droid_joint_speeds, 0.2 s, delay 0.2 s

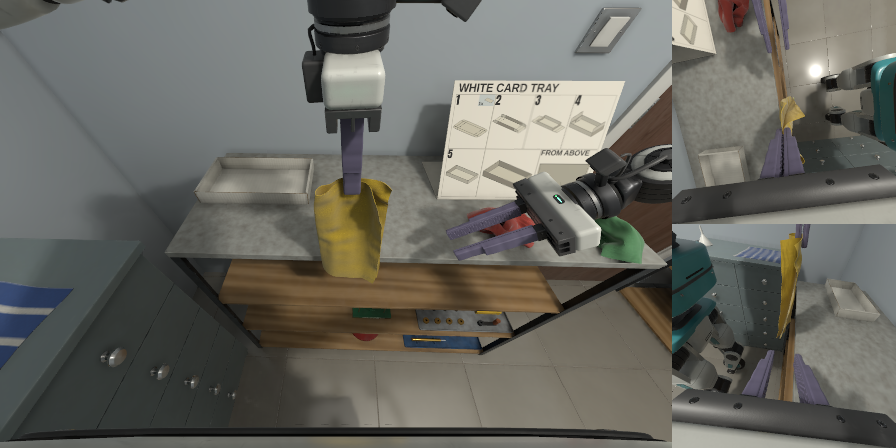R joints 109 78 -120 105 -36 62 -83, 406 -228 1009, 2 79 -61, 100 -3 -1, 36. L joints 115 11 -86 88 -69 95 -12, 414 -23 1143, 7 -6 -100, -100 3 -7, 2. Torso joints 388. Base. Head 0 49. Camera 148 0 1354, 66 0 -75, 0 -100 0

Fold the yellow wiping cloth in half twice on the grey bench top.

[0.00, 0.00, 0.00, 0.00, 0.00, 0.00, 0.00, 0.72, -0.12, 0.01, -0.07, 0.04, -0.05, -0.08, 0.01, 1.00, 0.000, 0.000, 0.000, 0.00, 0.00, 0.00]
